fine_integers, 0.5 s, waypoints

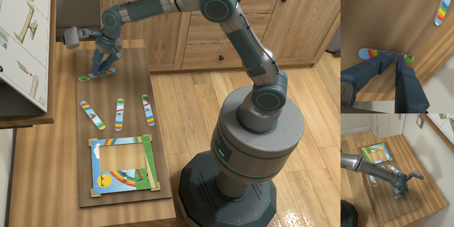R 609 -324 39, 34 5 -94, 93 12 34, 14. Camera 800 729 1143, -29 -55 -78, -94 34 10
60891,-32437,3940,19121,21646,3876,1426

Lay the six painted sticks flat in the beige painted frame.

60794,-31911,3381,19121,21651,3866,1425
